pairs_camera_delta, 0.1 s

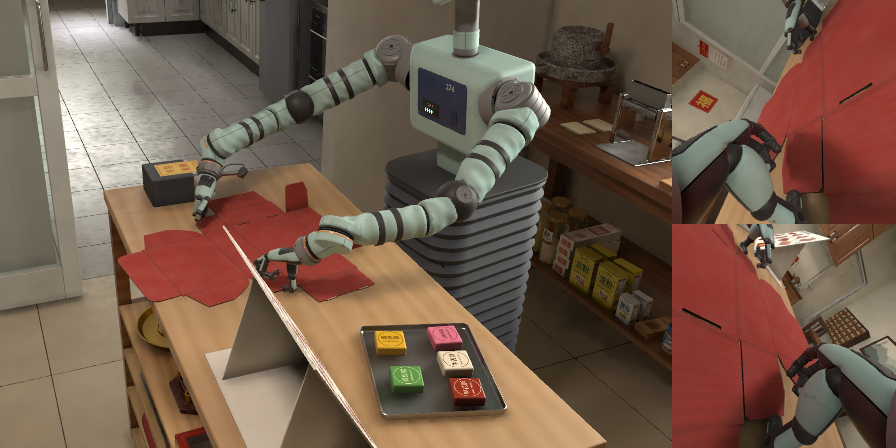R -334 -6 1889, -21 95 24, -9 23 -97, 30, tips 8 9 91, 13 68 92, 5 36 62. L -138 132 1640, -31 87 39, 90 40 -19, 31, tips 9 -9 91, 13 -68 91, 5 -36 63. Base. Camera 877, 5 -89 -46

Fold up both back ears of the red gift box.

R: position x=+1 y=+0 z=-6 rotation rx=-0.5 ry=+0.0 rz=+0.1 grip=-3 thumb thumb_x=+7 thumb_y=+3 thumb_z=-1 index index_x=+0 index_y=+0 index_z=+0 | L: position x=-5 y=-5 z=+1 rotation rx=+0.4 ry=-0.2 rz=+0.3 grip=-3 thumb thumb_x=+5 thumb_y=-3 thumb_z=-1 index index_x=+0 index_y=+0 index_z=+0 middle middle_x=+0 middle_y=+0 middle_z=+0 | base forward=+0 left=+0 turn_left=+0.0
